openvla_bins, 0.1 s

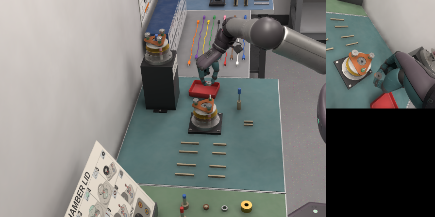R 179 -105 1822, 8 80 60, -93 27 -23, 8, tips 16 29 124, 16 60 125, 7 45 62, -10 43 56, -22 42 50. Base. Camera 1180, -8 -80 -60

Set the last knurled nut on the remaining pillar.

128 134 124 128 127 128 0 128 128 128 128 128 128 128 128 128 128 128 128 128 128 128 128 128 128
